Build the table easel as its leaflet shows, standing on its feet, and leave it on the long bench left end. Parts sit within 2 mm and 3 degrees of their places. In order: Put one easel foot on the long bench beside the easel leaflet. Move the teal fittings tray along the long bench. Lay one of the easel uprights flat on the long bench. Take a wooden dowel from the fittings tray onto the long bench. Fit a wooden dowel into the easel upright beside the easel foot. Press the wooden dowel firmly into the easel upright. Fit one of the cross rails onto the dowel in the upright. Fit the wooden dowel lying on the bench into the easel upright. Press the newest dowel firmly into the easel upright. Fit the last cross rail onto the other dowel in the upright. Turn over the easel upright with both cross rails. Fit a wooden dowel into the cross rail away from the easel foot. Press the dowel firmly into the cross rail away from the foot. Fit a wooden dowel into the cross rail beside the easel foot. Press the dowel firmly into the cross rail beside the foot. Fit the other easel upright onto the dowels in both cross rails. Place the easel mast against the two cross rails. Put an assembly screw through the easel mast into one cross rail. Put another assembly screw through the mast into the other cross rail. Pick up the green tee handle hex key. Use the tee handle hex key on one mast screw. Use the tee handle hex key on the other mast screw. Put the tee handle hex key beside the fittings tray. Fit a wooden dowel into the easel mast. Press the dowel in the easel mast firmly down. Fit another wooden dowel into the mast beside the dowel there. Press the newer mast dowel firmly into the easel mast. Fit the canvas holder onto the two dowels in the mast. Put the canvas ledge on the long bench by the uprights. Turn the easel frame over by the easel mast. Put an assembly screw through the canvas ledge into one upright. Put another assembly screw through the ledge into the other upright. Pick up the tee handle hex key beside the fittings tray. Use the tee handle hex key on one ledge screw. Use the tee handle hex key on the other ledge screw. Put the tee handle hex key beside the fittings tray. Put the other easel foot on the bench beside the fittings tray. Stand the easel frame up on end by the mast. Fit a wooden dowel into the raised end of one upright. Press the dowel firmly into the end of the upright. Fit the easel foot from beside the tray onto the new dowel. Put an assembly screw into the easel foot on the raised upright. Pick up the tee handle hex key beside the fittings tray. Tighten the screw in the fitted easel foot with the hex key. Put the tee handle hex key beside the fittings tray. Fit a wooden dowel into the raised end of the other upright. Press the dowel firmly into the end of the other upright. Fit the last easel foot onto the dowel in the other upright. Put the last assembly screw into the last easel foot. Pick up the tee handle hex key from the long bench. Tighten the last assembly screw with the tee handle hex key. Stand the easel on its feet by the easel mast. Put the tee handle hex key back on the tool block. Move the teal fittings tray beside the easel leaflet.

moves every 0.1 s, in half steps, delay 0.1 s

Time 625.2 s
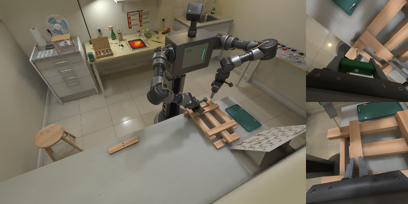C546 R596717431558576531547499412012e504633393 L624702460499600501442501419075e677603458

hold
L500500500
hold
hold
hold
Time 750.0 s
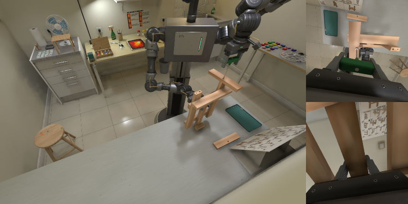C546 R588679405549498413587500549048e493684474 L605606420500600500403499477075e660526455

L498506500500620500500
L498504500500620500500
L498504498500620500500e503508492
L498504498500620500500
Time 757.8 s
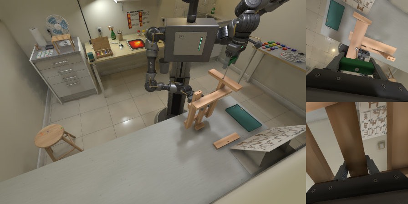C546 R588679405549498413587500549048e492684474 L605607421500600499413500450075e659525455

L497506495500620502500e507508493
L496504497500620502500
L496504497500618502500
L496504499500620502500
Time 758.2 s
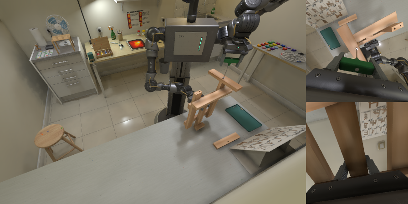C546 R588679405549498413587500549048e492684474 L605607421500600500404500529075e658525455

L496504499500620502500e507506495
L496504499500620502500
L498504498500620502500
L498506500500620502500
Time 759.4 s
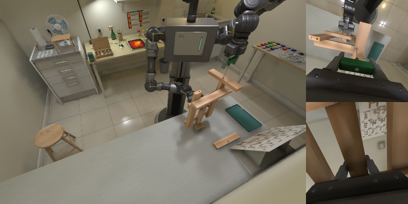C546 R588679405549498413587500549048e492684475 L605607421502600501594498534075e657523456

hold
L498506498502502502500
hold
L498506498
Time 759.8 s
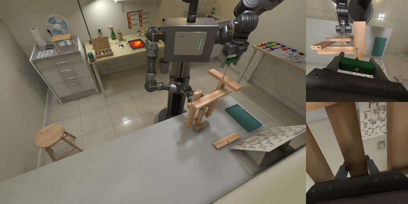C546 R588679405549498413587500549048e492684475 L605607421502600501596498528075e657523457

hold
L498502498
L498496498500498502500
L500492498
L500488498
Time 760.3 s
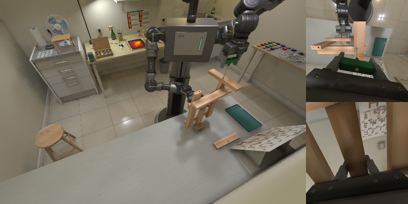C546 R588679405550498413587500550048e492684474 L605607421502600501596498529075e657523457

L498488500502474502500
L498494500500430500500e504502499
L498498498500398500500
L498500498500386500500
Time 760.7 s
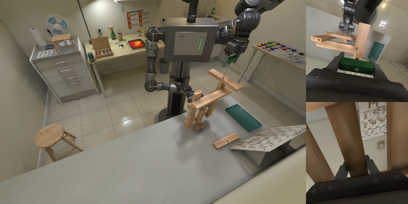C546 R588679405550498413587500550048e492684474 L605605421501600501583499556075e658523457

L498500498500384500500e508510489
L500500498500382500500
L498500498500382500500
L498500498500384500500e506508491
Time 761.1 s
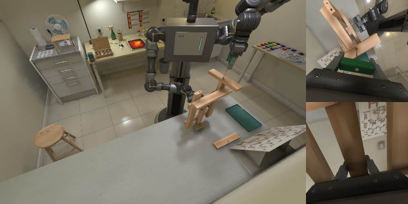C546 R588679405550498413587500550048e492684474 L604605421499600501518499598075e659525455

L501500496500382500500
L500500498498382500500
L500500498498382500500e505508493
L500500498500382500500
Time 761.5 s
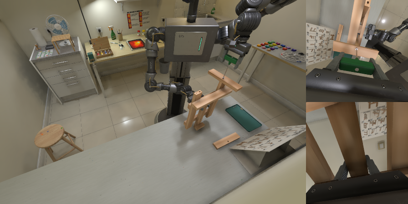C546 R588679405550498413587500550048e492683474 L605605420499600500433500574075e661528452

L500500498500382500500
L502500498500382500500e501508492
L502500498500382500500e497494508
L502500500500382500500e494490511
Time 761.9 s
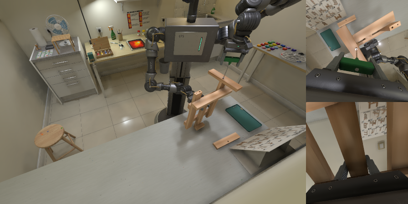C546 R588679405550499413587500550048e492683474 L605605420499600499401499513075e661529451

L502500500500382500500
L500500500500382500500e501502496
L500500500500382500500e498498500
L502500500500382500500e494490509
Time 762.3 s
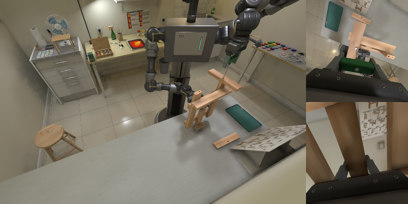C546 R588679405550498413587500550048e492684474 L605605420500600499422499437075e661528452

L502500502500382500500
L500498502500382500500e498502498
L500500500500380500500
L500500500500382500500e495494505
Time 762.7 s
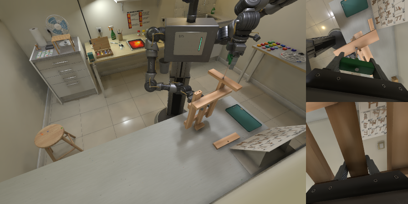C546 R588679405550498413587500550048e492684474 L605605421501600499503499400075e660528452

L500500500500384500500e494490509
L500498502500382500500
L498500502500406500500
L500502500500450500500
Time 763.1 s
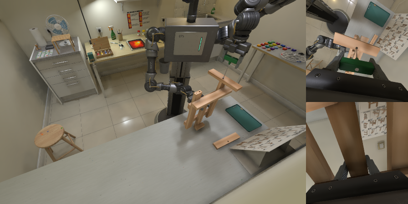C546 R588679405550498413587500550048e492684474 L605605421502600500567499425075e659527452

hold
hold
hold
L498498500500500500500
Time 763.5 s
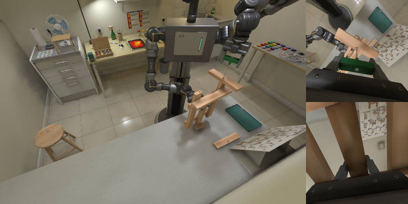C546 R588679405550499413587500550048e492683474 L605605421502600500576499435075e660528451

hold
L500500498
hold
L502502502
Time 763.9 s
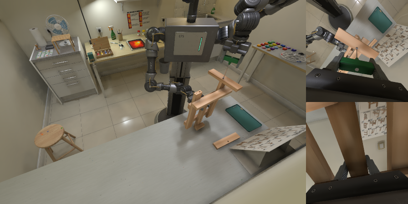C546 R588679405550499413587500550048e492684474 L605605421502600500576499435075e660528451

L502502502502500502500
L500504500e504500503
L500506498
L500508500
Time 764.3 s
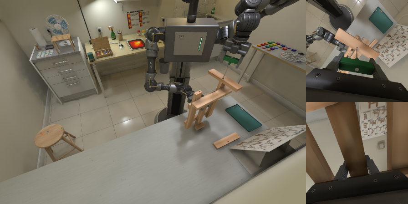C546 R588679405550499413587500550048e492684474 L605606421501600501576500435075e660528452

L500506500500524500500
L500506500500566500500
L501506496500602500500e497494506
L501506494500618500500
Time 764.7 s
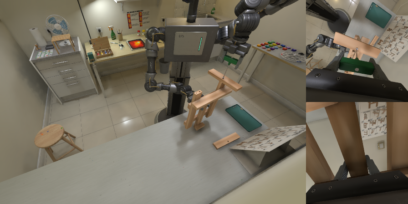C546 R588679405550498413587500550048e492684474 L605606421501600500546500411075e660528452

L501508494500620500500
L501508496500618500500e499494508
L501508496500618500500e496492509
L500504498500618500500e496490509
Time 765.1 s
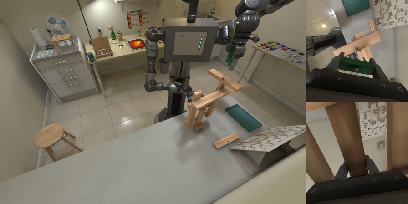C546 R588679405550499413587500550048e492684474 L605607421501600500468500405075e660526454

L498504498500620500500
L498504498500620500500
L499504496500620500500e496494509
L498504498500620502500
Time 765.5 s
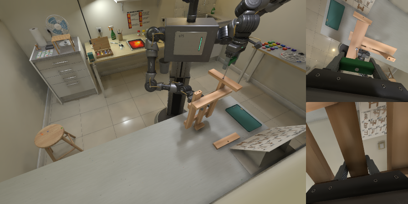C546 R588679405549499413587500549048e493684474 L605607421500600499409500459075e659525455

L498504498500620502500e504502499
L496504499500622502500
L496504497500622500500
L496504499500622502500
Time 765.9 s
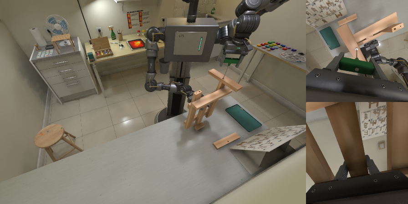C546 R588679405549498413587500549048e493684474 L605607421499600500404499528075e659525455

L496504499500622502500
L496506499500622502500e505508495
L496506499500622502500
L496504499500620502500
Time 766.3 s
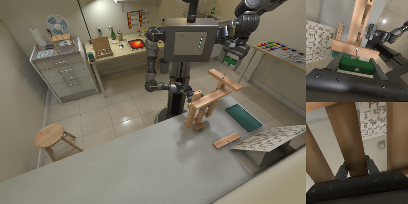C546 R588679405549498413587500549048e492684474 L605607421500600501464499593075e658525455

L498504500500620502500
L498504500502622502500
L498504500502622502500e508508491
L498504500502622502500
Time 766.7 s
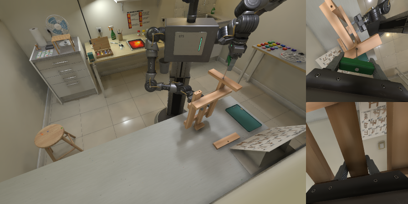C546 R588679405549498413587500549048e492684475 L605608421500600501534499594075e658524456

L500504500502620502500
L500504500502620502500
L500504500502596502500
L498504500502554502500
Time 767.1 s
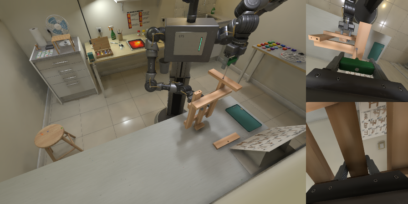C546 R588679405549498413587500549048e492684475 L605608421501600501594499535075e658524456

hold
hold
hold
L498498500500500502500
L498494500500498502500
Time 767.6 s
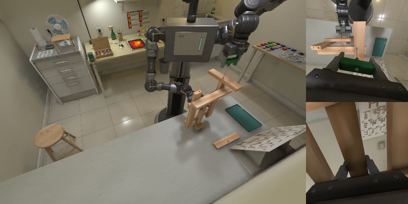C546 R588679405549498413587500549048e492684475 L605608421501600501596499528075e658524456

L500488500
L500486500502490500500
L498492500502454500500
L498498498500412500500e503504494
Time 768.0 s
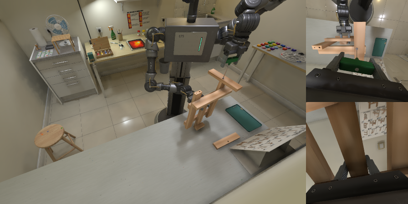C546 R588679405550499413587500550048e492684474 L605606421500600501595499530075e658524457

L499500496500388500500
L498500498500382500500
L498500498500382500500
L498500498500382500500e505508493
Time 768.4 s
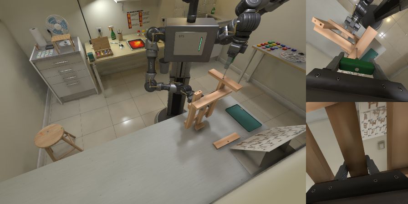C546 R588679405550499413587500550048e492683474 L605606421499600501546499589075e660526454

L498500498500384500500
L498500498500384500500
L501500496500384500500
L503500496500382500500e503508492
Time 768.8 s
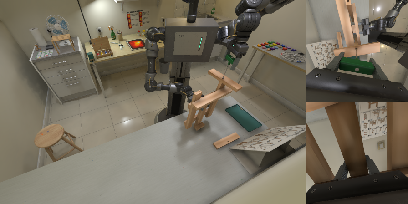C546 R588679405550499413587500550048e492684474 L604606421499600501478499597075e660527453

L503500496500382498500
L500500498500382498500
L500500498500382500500e503506492
L502500498500382500500e501496504
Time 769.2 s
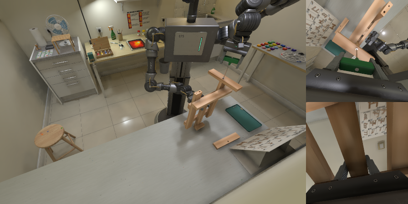C546 R588679405550499413587500550048e492684474 L605606420499600500409499542075e661529451

L504500501500382500500e498490512
L502500502500382500500
L502498502500382500500
L502498500500382500500e499504494
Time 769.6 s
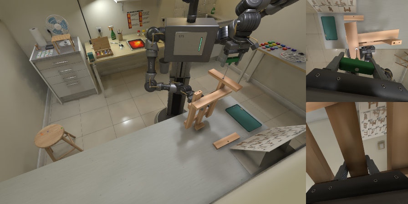C546 R588679405550499413587500550048e492684474 L605606421499600499404499473075e661528452

L502500498500382500500e493490507
L502502500500382500500e492490509
L502500502500380500500
L500500502500382500500e499504496
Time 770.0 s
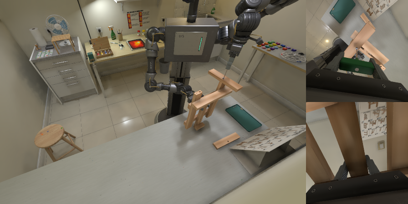C546 R588679405550499413587500550048e492683474 L606606421500600499453499412075e661528452

L500500500502382500500
L500500500502382500500e495494505
L500500502500382500500e495492507
L499500504500390500500
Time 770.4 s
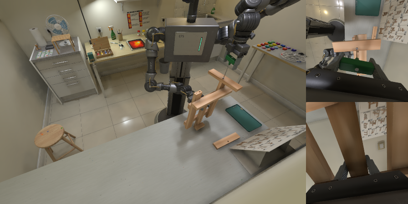C546 R588679405550499413587500550048e492684474 L605606421501600500533500406075e661528452

L498500502500426500500
hold
hold
hold
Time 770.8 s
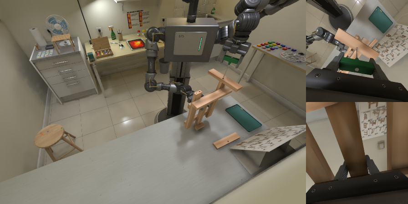C546 R588679405550499413587500550048e492683474 L605606421501600500576499435075e660528451

L500498502500500500500
L500500500
hold
L501504496
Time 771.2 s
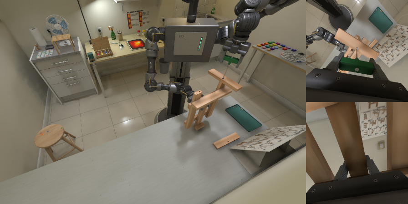C546 R588679405550498413587500550048e492683474 L605606422501600500576499435075e660528452

L501506496
L500506498
L502508500
L502506498500524500500e500498502
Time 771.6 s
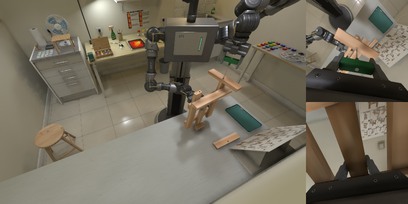C546 R588679405550499413587500550048e492683474 L605607421501600500576499435075e661529451

L502504498502566500500
L500500498500602500500e494490511
L500500498500618500500
L500502498500620498500
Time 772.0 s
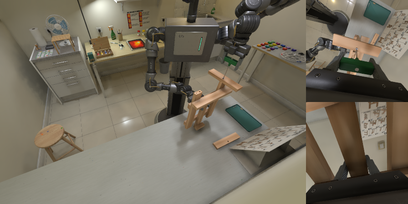C546 R588679405549499413587500549048e492684474 L606608421501600500546500411075e661528452

L500502498500620498500e492490509
L501502496500620500500
L500504498500622500500e496490509
L498506498500622500500
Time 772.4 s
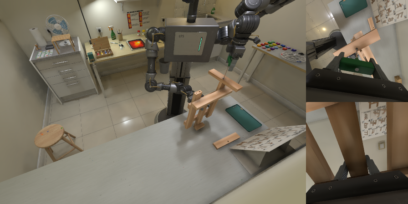C546 R588679405549499413587500549048e493684475 L606608421500600500458500409075e660527454

L499506496500620500500e494490509
L499506496500622500500
L499506496500622502500
L498506498500622502500e503504496
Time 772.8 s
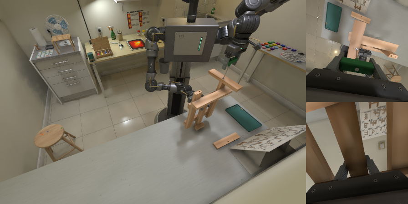C546 R588679405549499413587500549048e493684475 L605608420500600500405500468075e659525455

L498504498500620502500
L496504497498620502500
L496504499500622502500
L496504499500622502500
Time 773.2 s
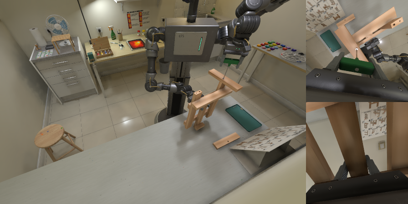C546 R588679405549499413587500549048e493684475 L605608420499600500408499538075e659525455

L496504499500622502500e503506494
L498506500500622502500
L498506500500622502500
L498506500500622502500
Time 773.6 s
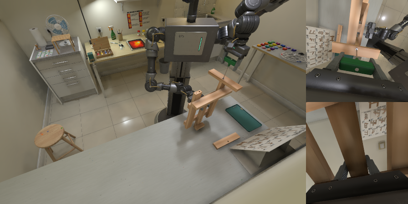C546 R588679405549499413587500549048e493684475 L605608421500600501475499597075e658525455

L498506500500620502500e503504496
L498506500502622502500e506510489
L500506498502622502500
L500506498502622502500
